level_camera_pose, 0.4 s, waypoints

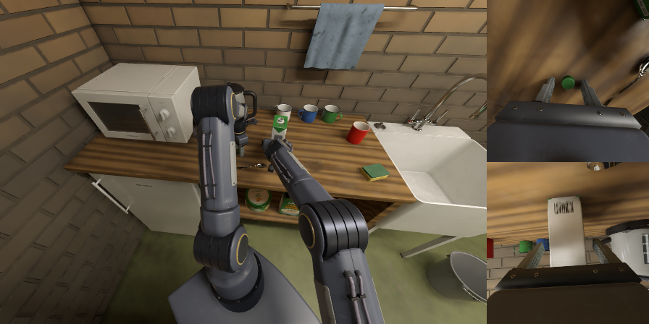R 154 531 594, 18 54 82, -98 0 21, 97. L -23 604 618, 0 100 0, 45 0 -89, 52. Camera 617, 0 75 67, 100 0 0
R539633399518554582402500521097 L494651405500600500545500411052

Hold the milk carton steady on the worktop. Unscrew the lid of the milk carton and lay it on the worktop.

R538631395518554582402500521097 L494647404
